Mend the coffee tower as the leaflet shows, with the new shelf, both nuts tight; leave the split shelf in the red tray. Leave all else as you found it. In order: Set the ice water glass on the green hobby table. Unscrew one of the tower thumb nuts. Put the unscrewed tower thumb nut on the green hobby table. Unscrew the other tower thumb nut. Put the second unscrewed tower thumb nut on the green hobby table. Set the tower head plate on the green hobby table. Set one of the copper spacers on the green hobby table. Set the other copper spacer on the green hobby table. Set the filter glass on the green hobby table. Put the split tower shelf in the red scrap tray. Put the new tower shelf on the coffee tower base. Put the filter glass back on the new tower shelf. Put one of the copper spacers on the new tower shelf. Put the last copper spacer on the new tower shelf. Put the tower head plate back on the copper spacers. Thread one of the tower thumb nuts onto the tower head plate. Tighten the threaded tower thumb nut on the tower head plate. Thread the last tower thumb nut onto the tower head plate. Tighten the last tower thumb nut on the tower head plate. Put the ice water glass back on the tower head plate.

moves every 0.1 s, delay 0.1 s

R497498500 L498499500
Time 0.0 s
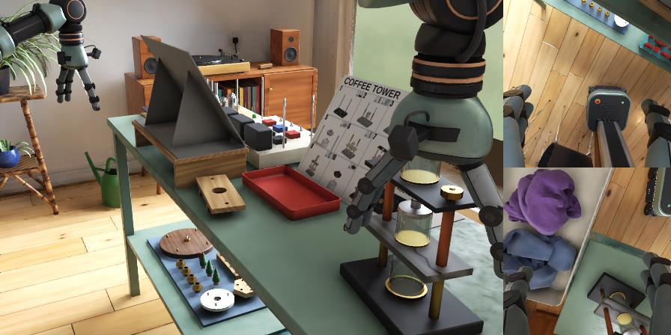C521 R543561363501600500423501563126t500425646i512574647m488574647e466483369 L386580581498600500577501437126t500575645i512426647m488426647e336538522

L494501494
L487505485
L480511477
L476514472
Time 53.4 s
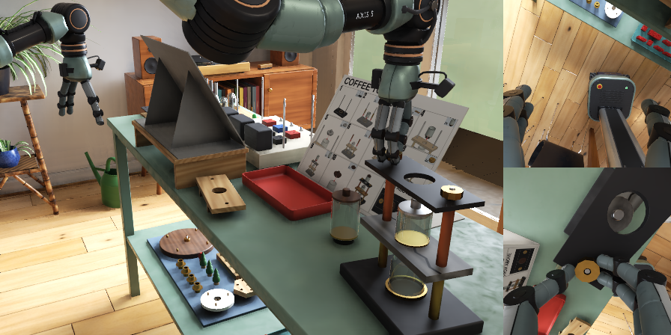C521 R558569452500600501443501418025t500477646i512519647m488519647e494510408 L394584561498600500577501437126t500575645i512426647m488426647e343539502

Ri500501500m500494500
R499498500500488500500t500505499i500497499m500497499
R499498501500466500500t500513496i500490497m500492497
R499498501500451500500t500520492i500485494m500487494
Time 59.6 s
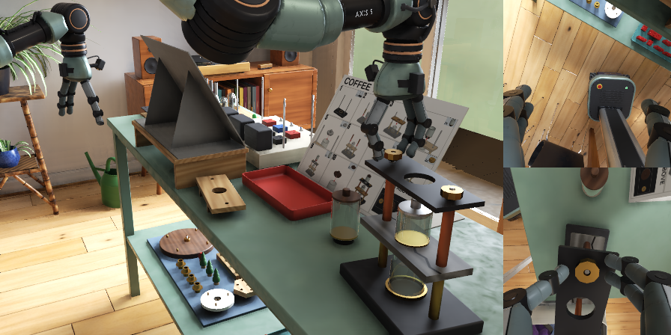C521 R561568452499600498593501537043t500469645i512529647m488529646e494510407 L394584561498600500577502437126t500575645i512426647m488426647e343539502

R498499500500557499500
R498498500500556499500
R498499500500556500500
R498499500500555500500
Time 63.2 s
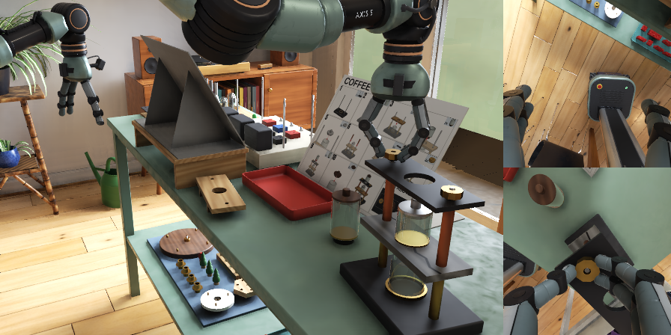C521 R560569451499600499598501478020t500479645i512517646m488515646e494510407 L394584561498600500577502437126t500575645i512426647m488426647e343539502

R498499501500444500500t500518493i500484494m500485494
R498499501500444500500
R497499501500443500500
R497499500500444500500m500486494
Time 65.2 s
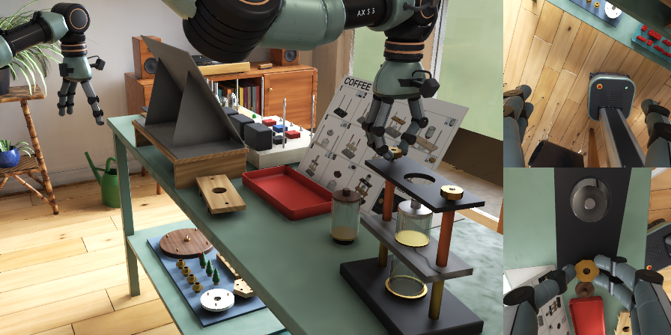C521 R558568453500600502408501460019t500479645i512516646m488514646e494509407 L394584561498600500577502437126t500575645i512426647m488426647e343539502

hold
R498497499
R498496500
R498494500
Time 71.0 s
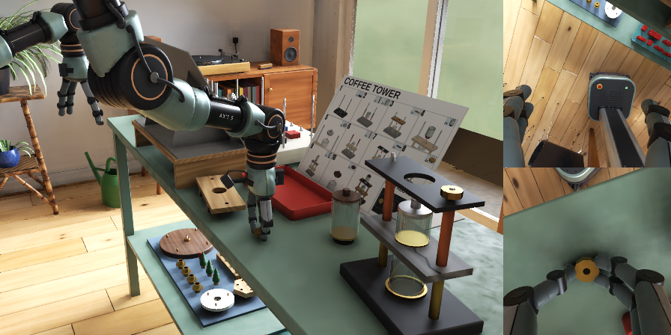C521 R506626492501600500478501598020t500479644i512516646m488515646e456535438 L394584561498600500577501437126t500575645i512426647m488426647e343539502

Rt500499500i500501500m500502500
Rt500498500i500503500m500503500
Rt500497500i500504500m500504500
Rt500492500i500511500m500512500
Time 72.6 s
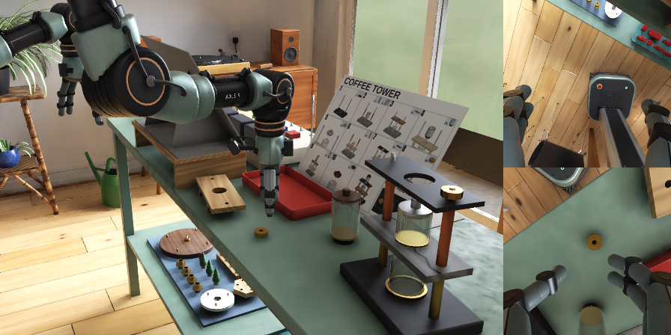C521 R511606488502600499506501600050t500466645i512533646m488533646e456536429 L394584561498600500577501437126t500575645i512426647m488426647e343539502

R516462485500518500500
R515462485500518500500t500499500i500502500m500501500
R515464484500518501500
R517465482500519501500m500501500
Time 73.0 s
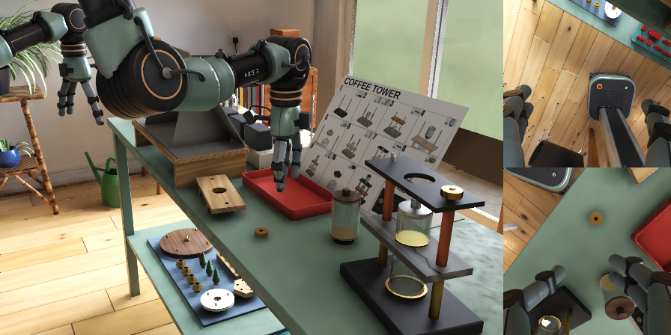C521 R518590481501600499533501594051t500465645i512534646m488534646e463534421 L394584561498600500577501437126t500575645i512426647m488426647e343539502

R520469480500519500500t500499501
R522471477500518500500m500501501
R524471476500518500500
R525472476500519500500t500499500i500501500m500501500
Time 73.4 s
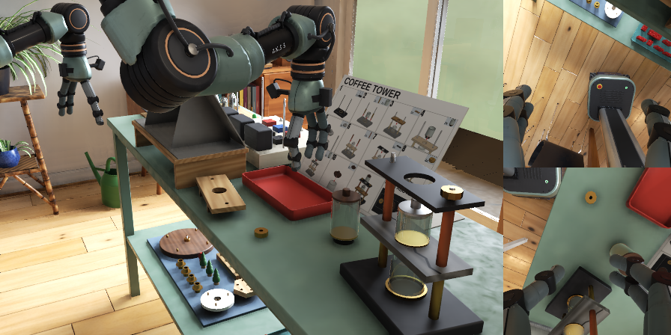C521 R528577472501600499557501582054t500464646i512534646m488535647e474527412 L394584561498600500577501437126t500575645i512426647m488426647e343539502

R524472477500519500500
R523471477500519500500
R522477475500518500500
R521485472500518500500
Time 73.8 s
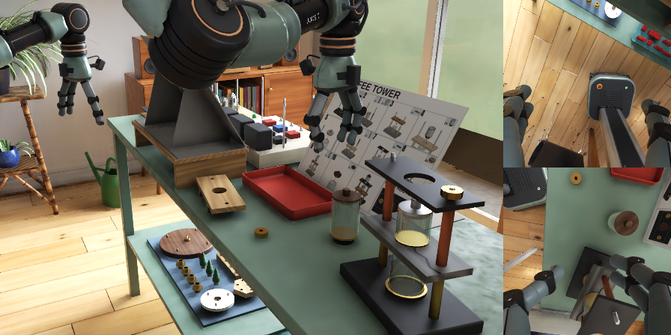C521 R538566463500600498578501563055t500463646i512535646m488535646e485517402 L394584561498600500577501437126t500575645i512426647m488426647e343539502

R522491469500519500500
R523494469500518500500
R525496468500519500500
R525498468500518500500
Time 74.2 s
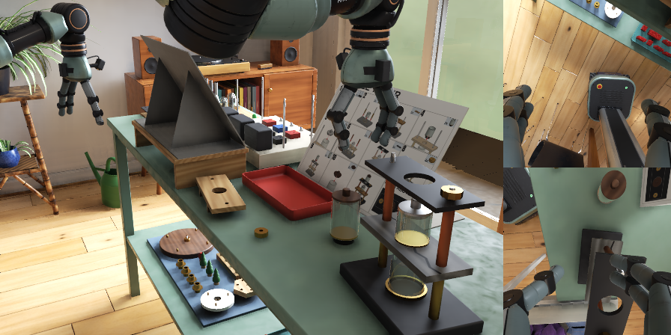C521 R549563450499600498592501540055t500463646i512535646m488535646e491506394 L394584561498600500577501437126t500575645i512426647m488426647e343539502

R525498468500518500500
R525498468500519499500
R522498469500519499500
R519499469500518500500
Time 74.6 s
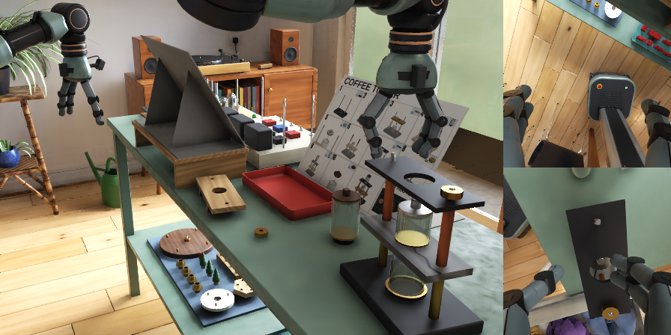C521 R560563436499600499599501513055t500463646i512535646m488535646e495499390 L394584561498600500577501437126t500575645i512426647m488426647e343539502

R516501470500518500500
R514502471500518499500
R513502470499519499500
R511502473499518500500
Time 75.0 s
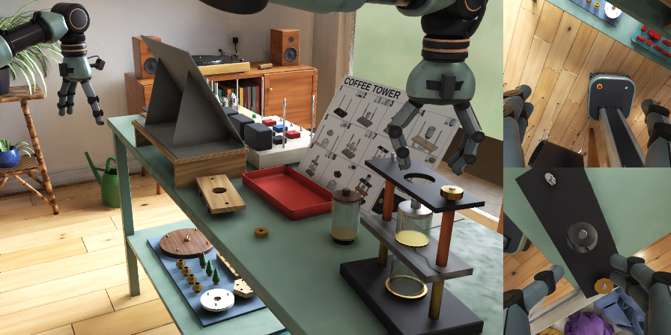C521 R568564423499600499599501487055t500463646i512535646m488535646e496494388 L394584561498600500577501437126t500575645i512426647m488426647e343539502

R510502477500515500500
R508501482500514499500
R504501490500528499500
R500501496499545500500
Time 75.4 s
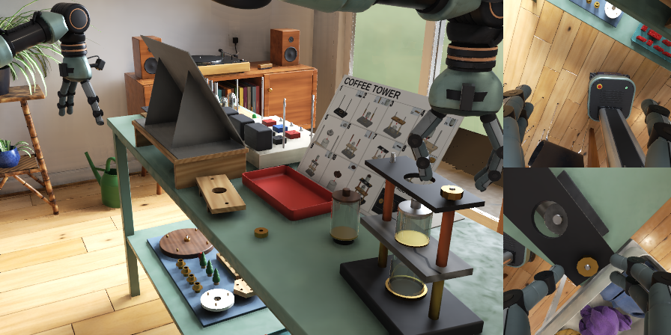C521 R572565414498600499592501462055t500463646i512535646m488535646e497493389 L394584561498600500577501437126t500575645i512426647m488426647e343539502

R498500499499553500500
R498499500500555499500
R498499500500556499500
R498499500500557500500
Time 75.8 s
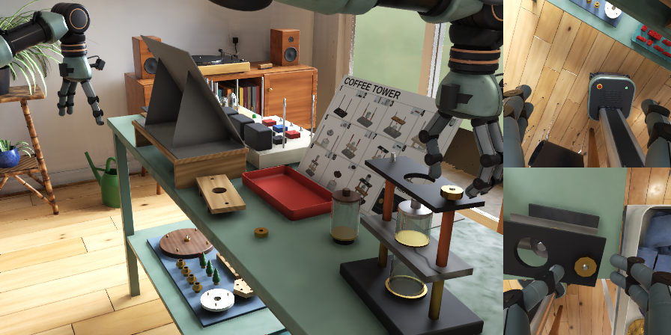C521 R571566414499600500539501408055t500463646i512535646m488535646e497494389 L394584561498600500577501437126t500575645i512426647m488426647e343539502

R498500500500555500500
R498500500500557500500
R498500500500557500500
R499500500500552500500
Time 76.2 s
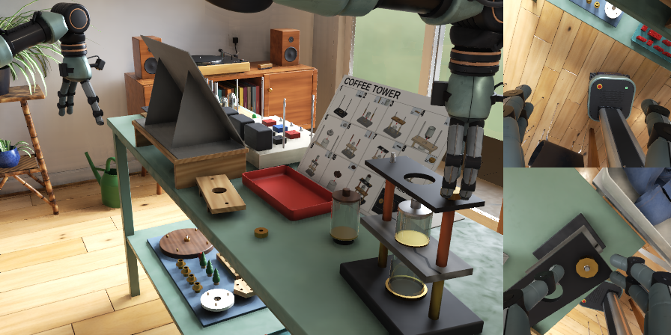C521 R570566414499600501460501408055t500463646i512535646m488535646e497494390 L394584561498600500577502437126t500575645i512426647m488426647e343539502

R499500500500534500500
hold
hold
hold
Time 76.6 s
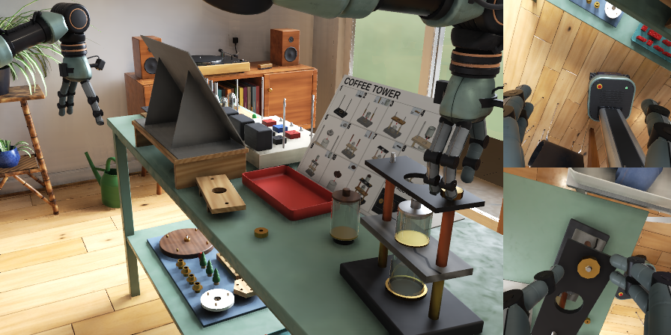C521 R570567415499600502428501431055t500463646i512535646m488535646e498495391 L394584561498600500577501437126t500575645i512426647m488426647e343539502

hold
hold
R497497500
hold
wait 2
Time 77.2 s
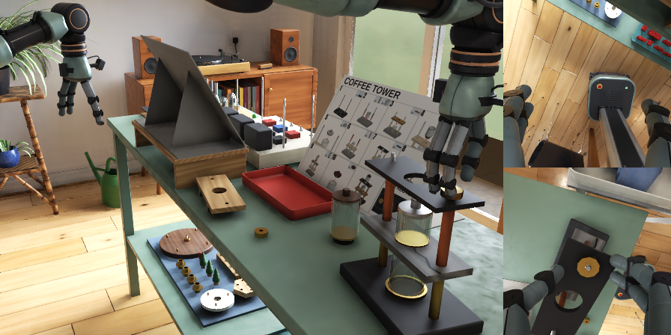C521 R570566415499600502428501431055t500463646i512535646m488535646e497494390 L394584561498600500577501437126t500575645i512426647m488426647e343539502

R497502500500504499500t500503499i500498500m500498500
R497505500500508499500t500509498i500494499m500494499
R496506499t500501500i500499500m500499500
R496506500t500508499i500494499m500493499
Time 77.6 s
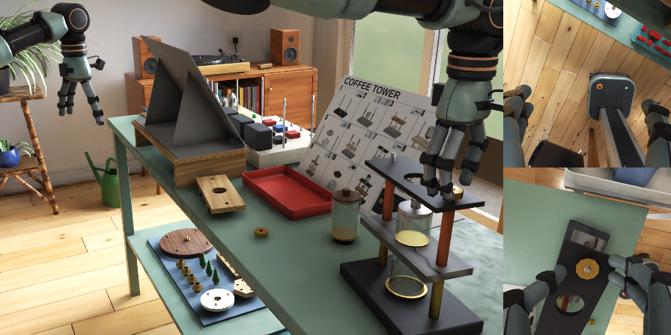C521 R570568415500600502423501436047t500468644i512532646m488532646e497495390 L394584561498600500577501437126t500575645i512426647m488426647e343539502

R497504500t500500501i500499501m500498501
Rt500507499i500495500m500495500
Rt500498501i500500501m500501501
Rt500502501i500497501m500497501
Rt500503501i500496500m500495500
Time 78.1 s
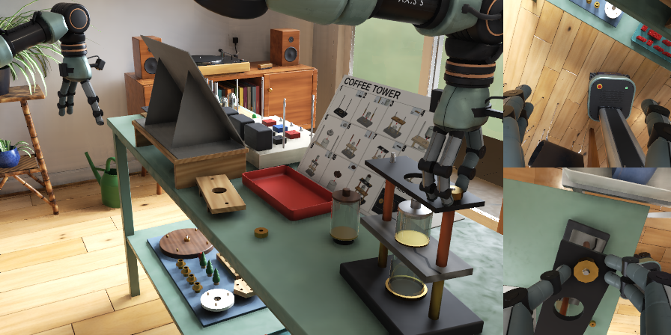C521 R569570415500600502423501436041t500471645i512529646m488529647e497496390 L394584561498600500577501437126t500575645i512426647m488426647e343539502

Ri500495500
Rt500505500i500495500m500494500
Rt500505500i500495500m500495500
Rt500505500i500495500m500495500
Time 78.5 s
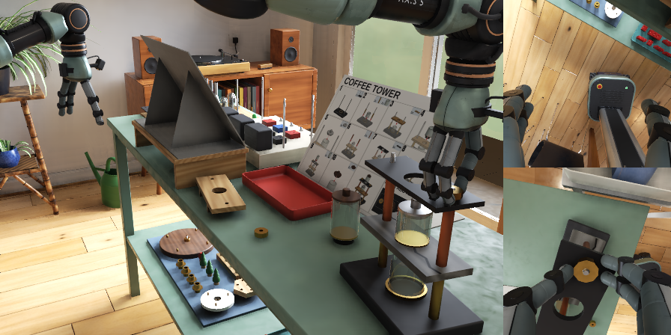C521 R569570415500600502423501436031t500476646i512524647m488523647e497496390 L394584561498600500577502437126t500575645i512426647m488426647e343539502

Rt500500499i500495500m500495500
Rt500499500i500495500m500495500
Ri500495500m500495500
Ri500495500m500495500
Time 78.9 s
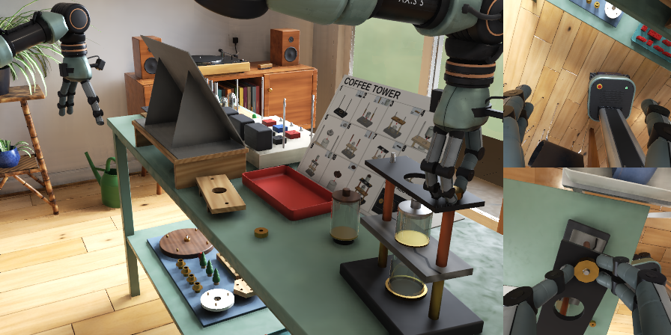C521 R569570415500600502423501436025t500476646i512519647m488518647e497496390 L394584561498600500577501437126t500575645i512426647m488426647e343539502

Ri500500499m500494500
Rt500509497i500495498m500495498
Rt500517494i500489496m500490496
Rt500520492i500486495m500487494
Rt500515494i500489496m500489495
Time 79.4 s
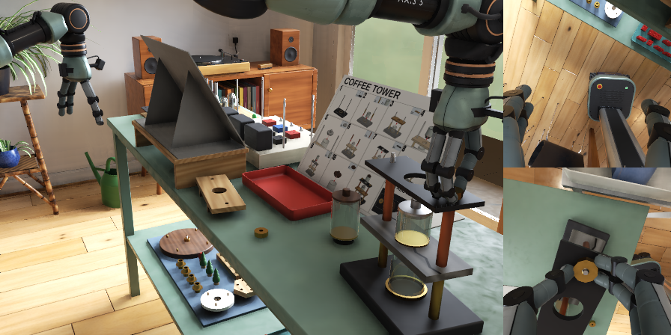C521 R569570415500600502423501436022t500477645i512517646m488515647e497496390 L394584561498600500577502437126t500575645i512426647m488426647e343539502

R498498500500499499500t500517493i500487495m500487494
R498498500500491499500t500519492i500485494m500485493
R498498500500482500500m500485494
R498498500500477500500
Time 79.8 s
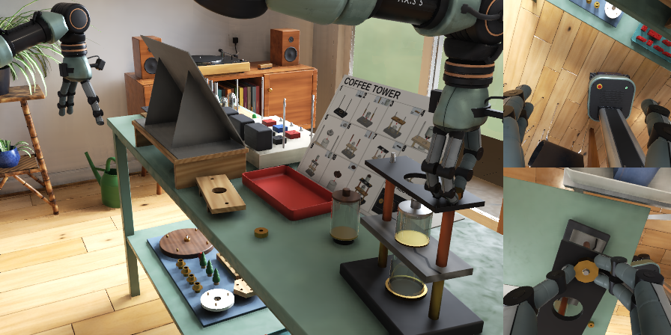C521 R569570415501600501427502432020t500478645i512516646m488515646e496495390 L394584561498600500577501437126t500575645i512426647m488426647e343539502

R498497500500474500500t500520492
R498497500500464500500
R498497500500454500500
R498497500500448499500
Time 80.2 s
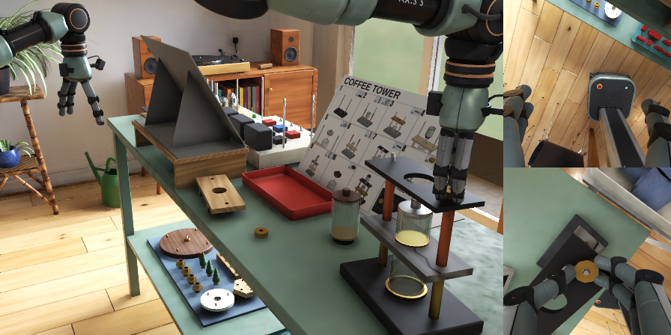C521 R570570414500600501459501409020t500479645i512516646m488515646e497496390 L394584561498600500577502437126t500575645i512426647m488426647e343539502

R498497501500448499500
R498497501500448500500
R497497501500447500500
R497497500501448500500
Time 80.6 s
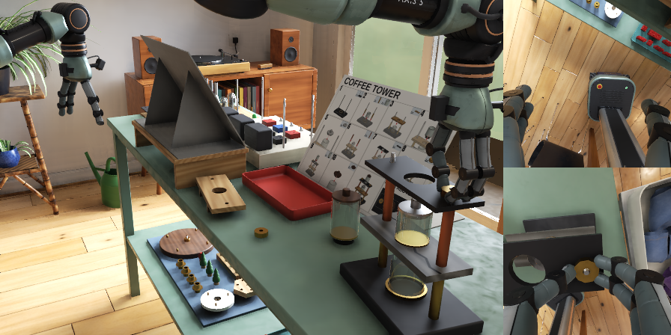C521 R570570414499600501534501406020t500479645i512516646m488515646e496496390 L394584561498600500577502437126t500575645i512426647m488426647e343539502

R497497500501448500500
R497497500500447500500i500484494m500484493
R497497500500448500500
R497498501500447501500
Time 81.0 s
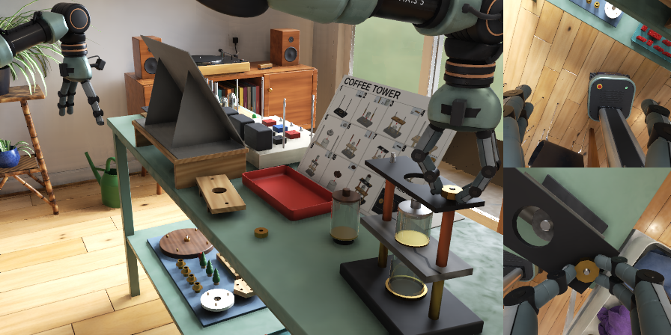C521 R571570414499600500590501456020t500479645i512517646m488515646e496495389 L394584561498600500577502437126t500575645i512426647m488426647e343539502

R497498501500447501500
R497497500500448500500
R497497500500448500500
R496497500500448500500
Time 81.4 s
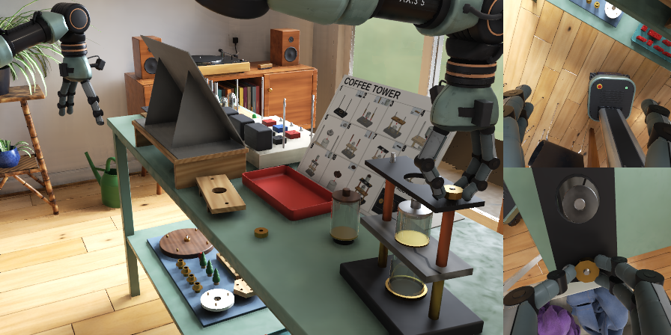C521 R572570414499600499595501530020t500479645i512517646m488515646e497495390 L394584561498600500577502437126t500575645i512426647m488426647e343539502

R496498500500448500500
R496498500500446500500
R496497500500446501500
R496497500500446501500
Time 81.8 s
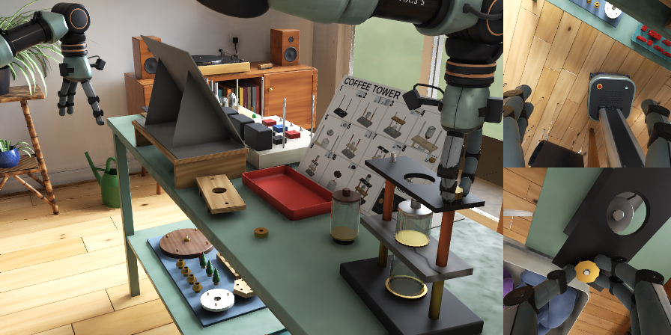C521 R572570415500600499548501588020t500479645i512516646m488515646e496495389 L394584561498600500577502437126t500575645i512426647m488426647e343539502

R496498500500447500500
R496498500500448500500
R496497500500448500500
R497498500500447500500
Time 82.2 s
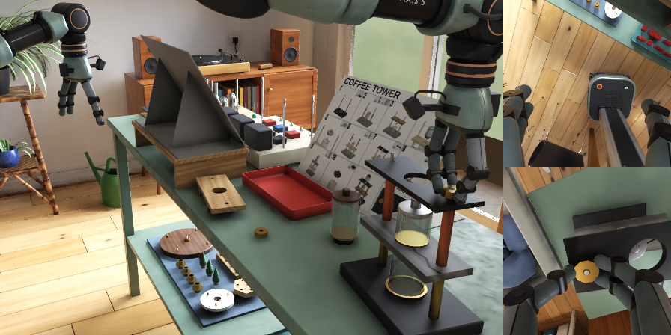C521 R572570416501600499474501596020t500479645i512516646m488515646e497495390 L394584561498600500577502437126t500575645i512426647m488426647e343539502

R496497500500447500500
R496497499499447500500
R497497499500447499500
R497497499500446500500
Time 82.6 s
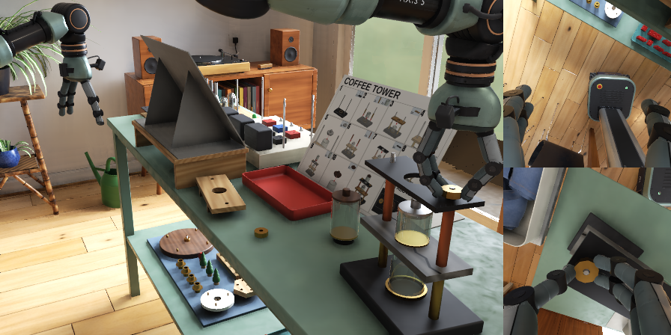C521 R570570416501600500414501551020t500479645i512516646m488515646e497495390 L394584561498600500577502437126t500575645i512426647m488426647e343539502

R497497499500451500500
R498498499500469500500
hold
hold
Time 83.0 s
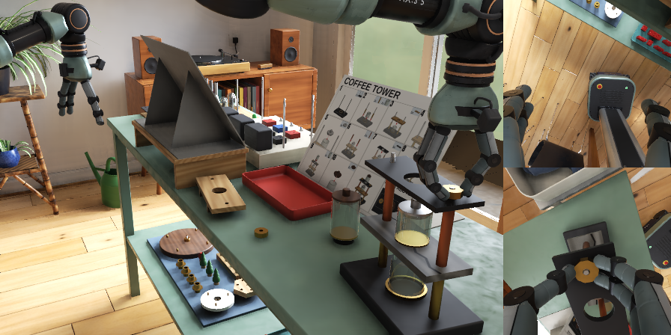C521 R570570416501600501401501488020t500479645i512516646m488515646e497495390 L394584561498600500577502437126t500575645i512426647m488426647e343539502

hold
Rt500510497i500492498m500492497
Rt500499500i500499500m500499500
Rt500499500i500501500m500501500
R498498500t500498500i500503500m500503500
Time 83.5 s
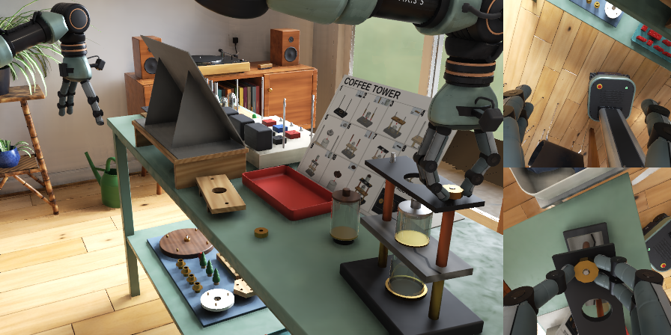C521 R570570416501600501401501487022t500477645i512517646m488515646e497496390 L394584561498600500577501437126t500575645i512426647m488426647e343539502

Rt500497500i500504500m500504500
Rt500492500i500511500m500512500
Rt500492500
R498498500t500496500
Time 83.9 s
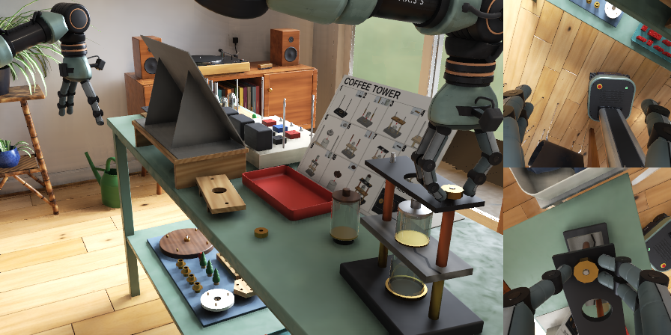C521 R570569416501600501401501487035t500471645i512523646m488523647e497496390 L394584561498600500577502437126t500575645i512426647m488426647e343539502

Rt500501500m500504500
Rt500501500i500502500
R498498500500512499500t500501500
R498498500500533500500
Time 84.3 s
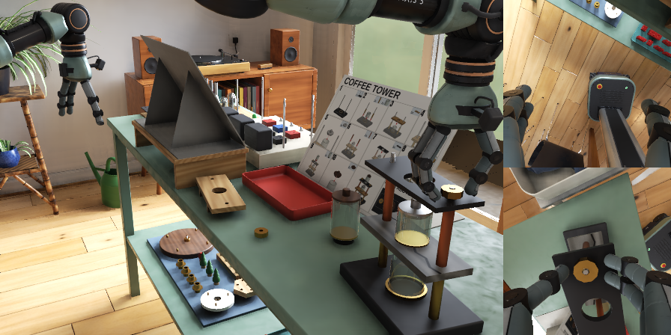C521 R569569416501600501401501488042t500470645i512529646m488529647e497495390 L394584561498600500577501437126t500575645i512426647m488426647e343539502

R498498499500550500500
R498498500500555500500
R498498500500557500500
R499499500500556500500
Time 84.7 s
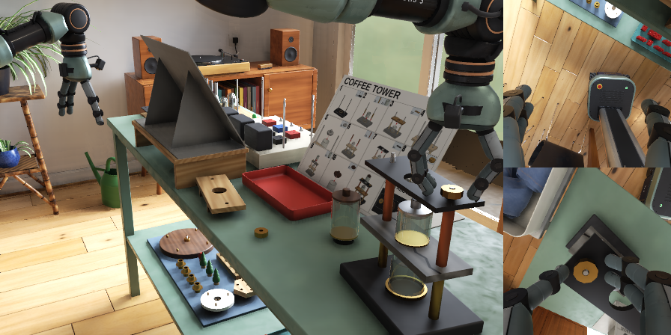C521 R570569416501600500417501555042t500470645i512529646m488529647e497495390 L394584561498600500577501437126t500575645i512426647m488426647e343539502

R499499500500557500500
R499499500500556500500
R498499499500556500500
R498499499500555500500
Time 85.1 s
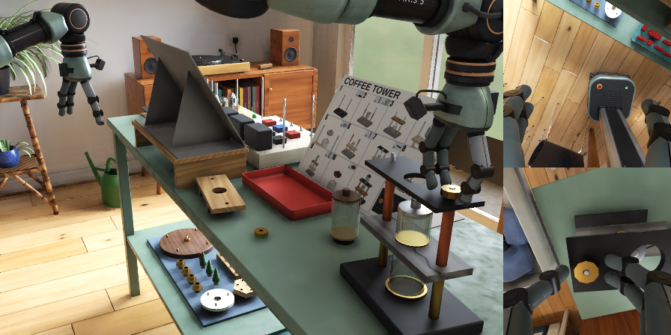C521 R571569416500600499484501599042t500470645i512529646m488529647e497495390 L394584561498600500577502437126t500575645i512426647m488426647e343539502

R498498499500556500500
R498498499500557500500
R498499500500557500500
R498499500500556500500
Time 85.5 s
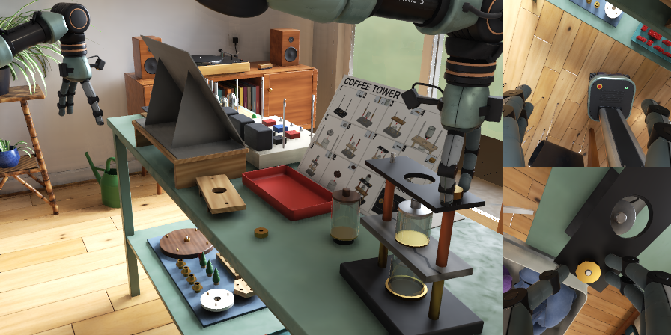C521 R572569415499600499561501579042t500470645i512529646m488529647e497495390 L394584561498600500577501437126t500575645i512426647m488426647e343539502

R498498500500555500500
R498498499500556500500
R498498499500556500500
R498498500500556500500
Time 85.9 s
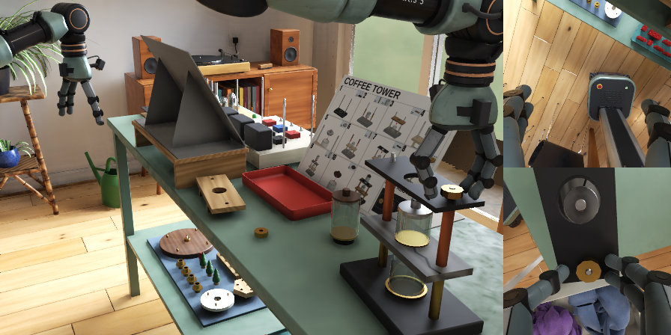C521 R572570414498600500600502509042t500470645i512529646m488529647e496495389 L394584561498600500577501437126t500575645i512426647m488426647e343539502

R498498500500556500500
R498499500499557500500
R499499501499557500500
R499499501500556500500
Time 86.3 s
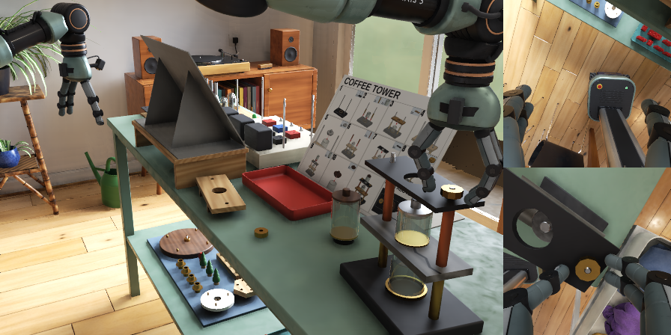C521 R571570414498600500576502434042t500470645i512529646m488529647e496495389 L394584561498600500577501437126t500575645i512426647m488426647e343539502

R499499500500557499500
R499498500500556499500
R498498500500556500500
R498498500500555500500
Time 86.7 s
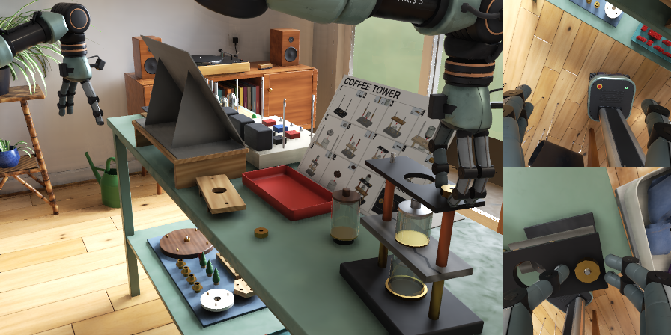C521 R570569414500600501503501400042t500470645i512529646m488529647e496495390 L394584561498600500577502437126t500575645i512426647m488426647e343539502

R498499500500556500500
R498498500500557500500
R498498499500544500500
R498498499500523500500
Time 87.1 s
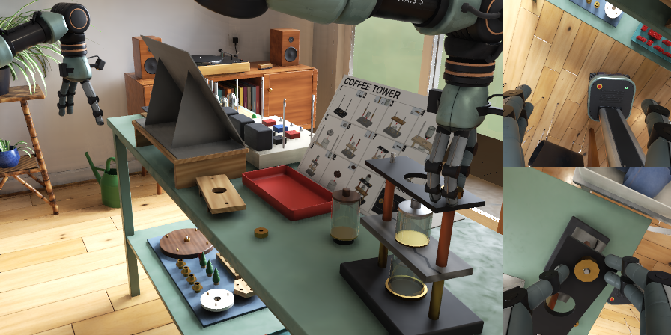C521 R569569415500600502431501428042t500470645i512529646m488529647e497495390 L394584561498600500577501437126t500575645i512426647m488426647e343539502

hold
hold
Rt500505500i500495500m500495500
hold
